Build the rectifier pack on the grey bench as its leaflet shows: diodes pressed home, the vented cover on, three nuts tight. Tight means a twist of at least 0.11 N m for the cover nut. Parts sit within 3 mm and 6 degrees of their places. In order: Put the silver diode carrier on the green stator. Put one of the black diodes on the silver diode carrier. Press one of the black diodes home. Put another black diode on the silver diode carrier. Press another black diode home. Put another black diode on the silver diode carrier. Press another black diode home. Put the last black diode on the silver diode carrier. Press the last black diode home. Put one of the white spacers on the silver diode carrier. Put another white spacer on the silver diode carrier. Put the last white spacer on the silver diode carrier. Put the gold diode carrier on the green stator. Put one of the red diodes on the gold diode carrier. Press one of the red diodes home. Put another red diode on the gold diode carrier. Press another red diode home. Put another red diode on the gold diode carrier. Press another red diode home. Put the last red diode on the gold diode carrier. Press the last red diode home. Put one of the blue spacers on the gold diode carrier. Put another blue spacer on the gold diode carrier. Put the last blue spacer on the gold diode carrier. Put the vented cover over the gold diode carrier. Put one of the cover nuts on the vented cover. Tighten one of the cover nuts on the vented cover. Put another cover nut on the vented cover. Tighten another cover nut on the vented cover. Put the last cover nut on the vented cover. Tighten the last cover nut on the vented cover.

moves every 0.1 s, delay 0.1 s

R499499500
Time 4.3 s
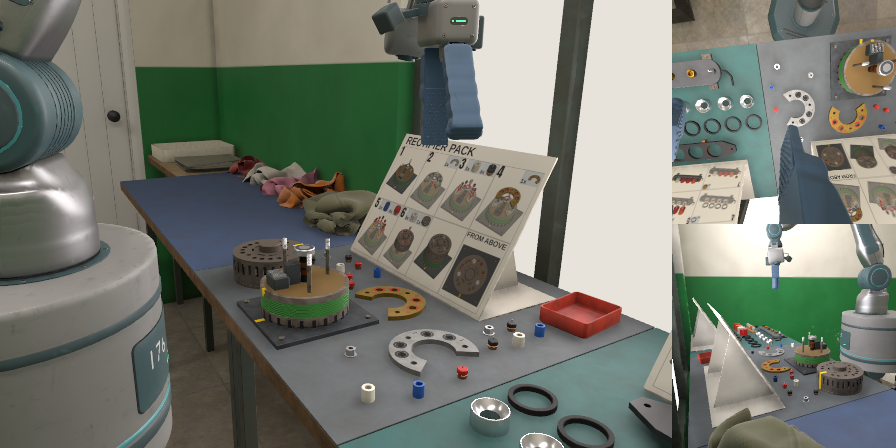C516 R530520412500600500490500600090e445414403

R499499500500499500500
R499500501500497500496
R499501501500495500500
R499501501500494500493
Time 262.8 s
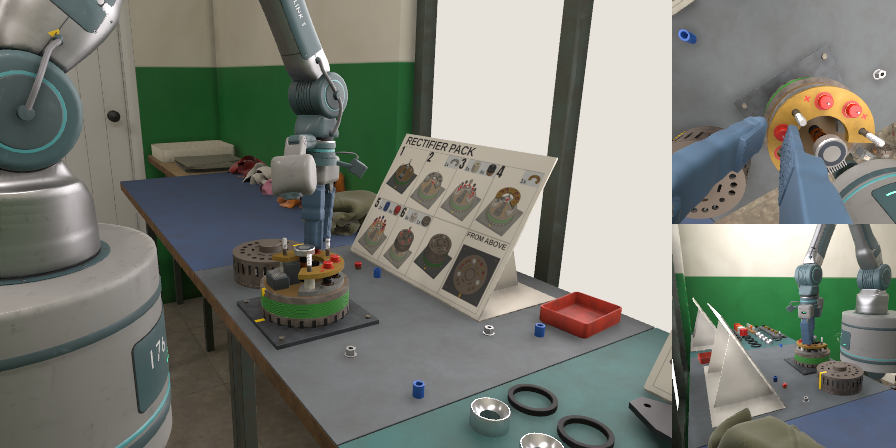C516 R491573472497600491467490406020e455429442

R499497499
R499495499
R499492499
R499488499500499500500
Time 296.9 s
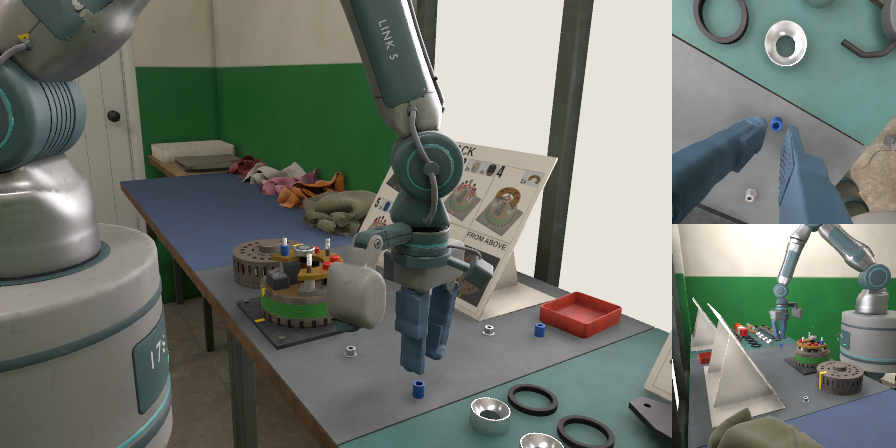C516 R525589398500600501425500434019e482438398

R500510500
R499505500
hold
hold
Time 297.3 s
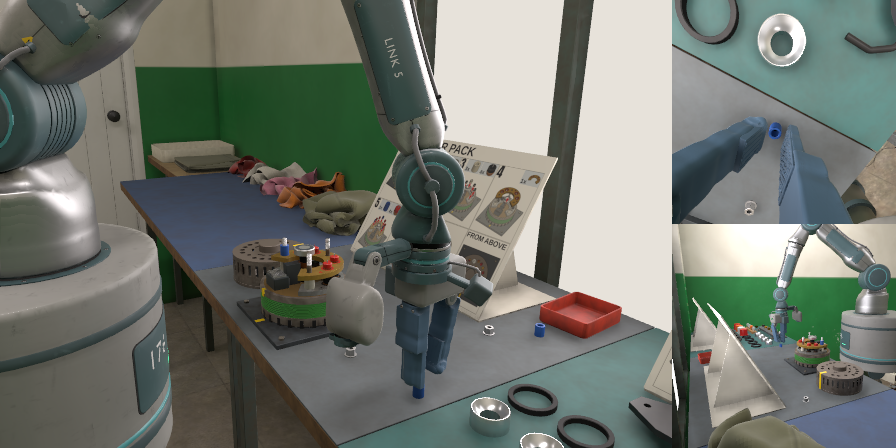C516 R525593397500600501423500436019e485442398

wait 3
R499499501
R499499502
hold
hold
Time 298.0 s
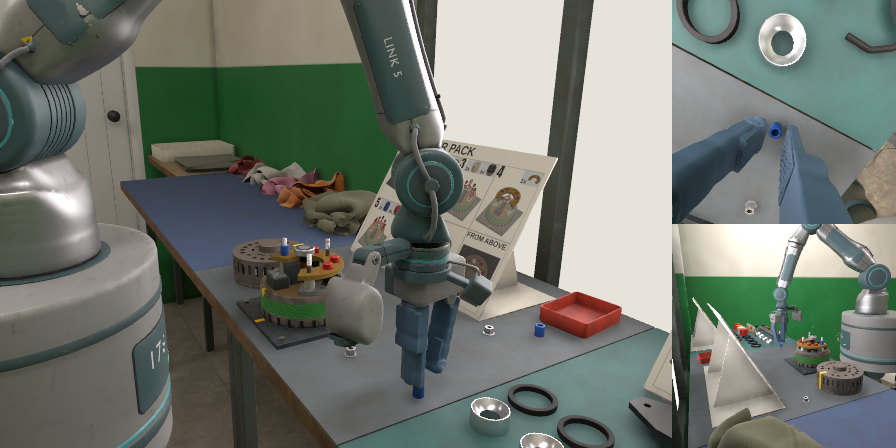C516 R525593398500600501423500436019e485442398

hold
R500500500
R500502500499501499500
R500505500
R500506500
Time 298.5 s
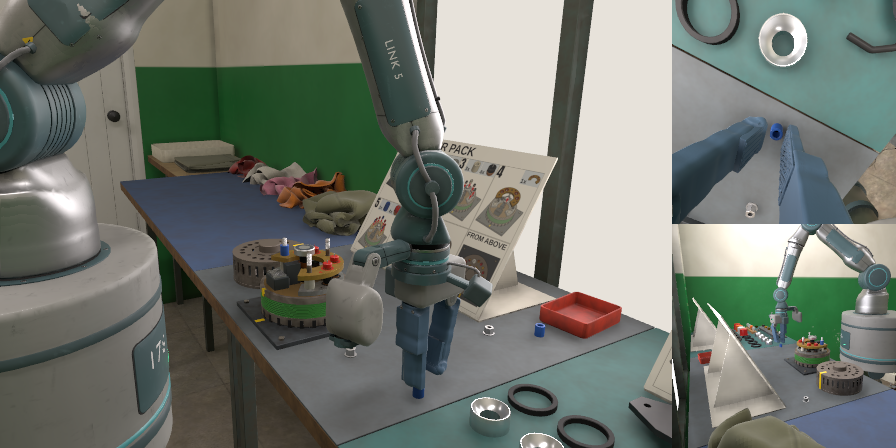C516 R525594398500600500423500436019e486442398

R500506500
R499507500
R499506500
R499505500
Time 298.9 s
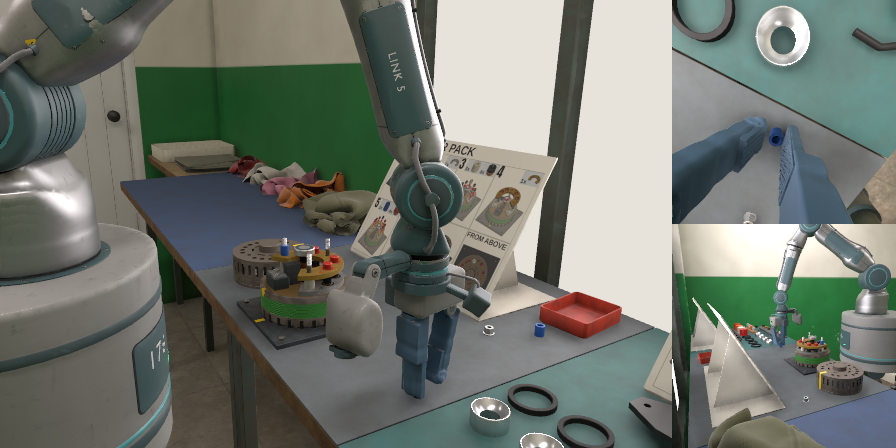C516 R525597398500600500423500437019e488444398

R499503500
R499502500
R500501500
hold
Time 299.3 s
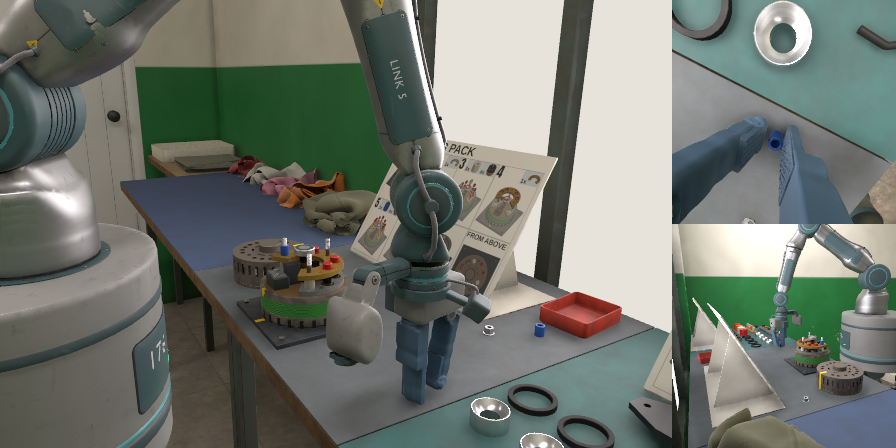C516 R526599398500600500423500437019e489446398

hold
hold
R499499500500500500496
hold
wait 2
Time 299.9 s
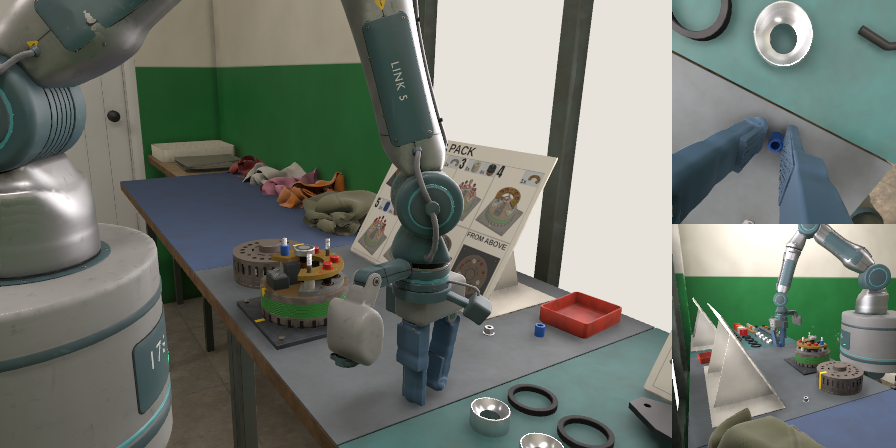C516 R526599398500600500423500437016e489446398

R499499501500500500495
hold
hold
hold
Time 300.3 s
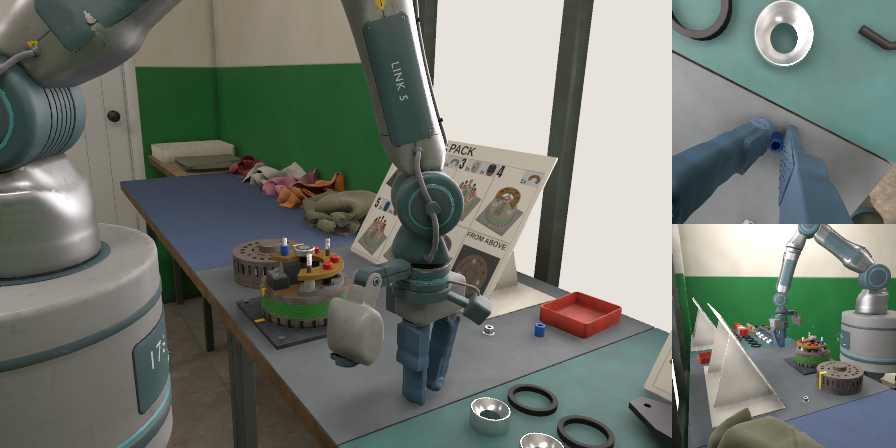C516 R526599398500600500423500437014e489446398

R499499500500500500496
R499499500500500500505
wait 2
R498494500
R498488500
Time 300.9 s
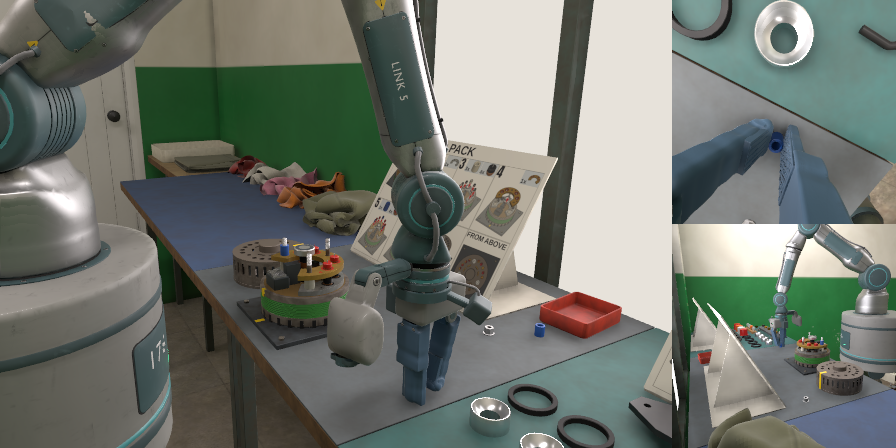C516 R526599398500600500423500437013e489446398

R499483501
R499482501500501500500
R498479503
R497477506500501500500
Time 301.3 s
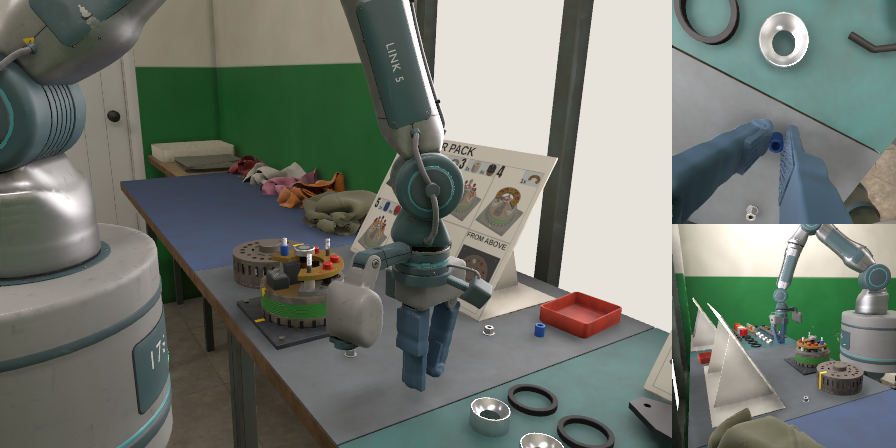C516 R526593398500600500422500437013e486442399

R495475510
R492474514500501501500
R490474520500502501500
R487474526
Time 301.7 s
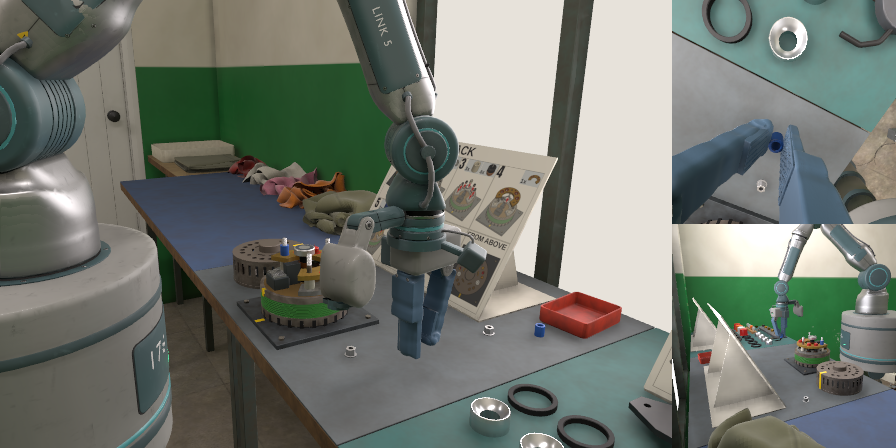C516 R524583402500600499421500438013e479435401

R485475531500501500500
R484475534500502500500
R482477538500502501500
R481479540500502501500
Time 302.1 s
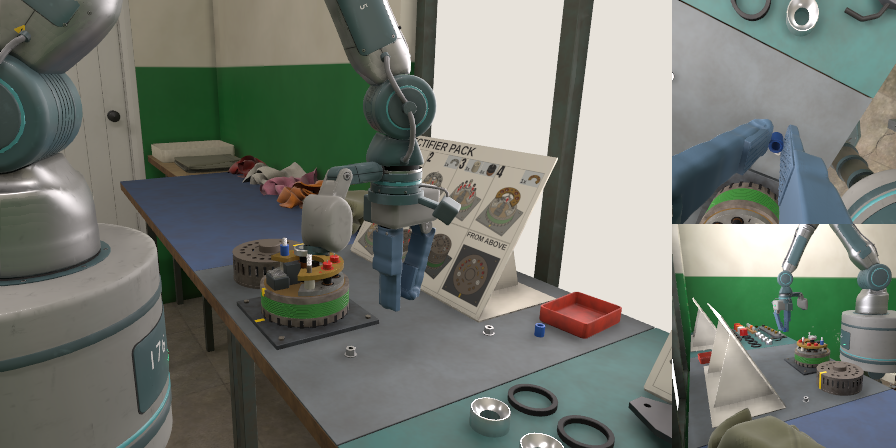C516 R518573414500600499420499440013e469427408

R480482542501502501500
R479484543501502501500
R480487543
R480491542501502501500
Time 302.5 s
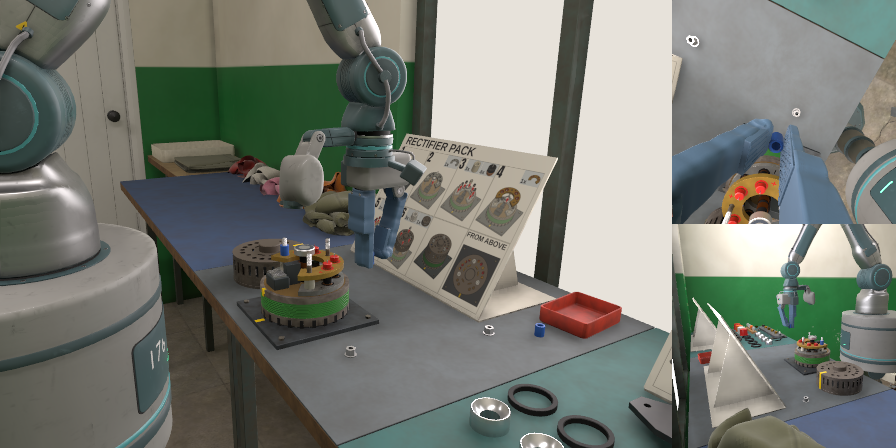C516 R510565432500600498418499443013e459422416

R482494539
R483497536501502501500
R485499533
R487500529501501500500
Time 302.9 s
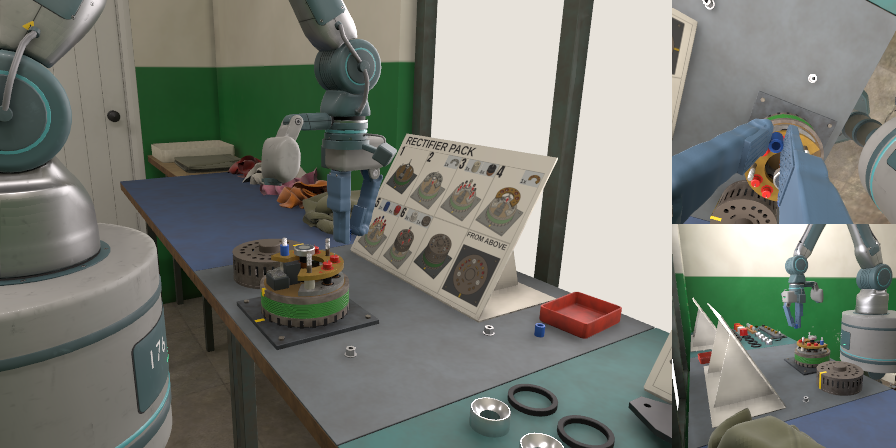C516 R503562449499600498416498445013e454421424

R488501525501501500500
R489501521
R491502517501501501500
R492502514
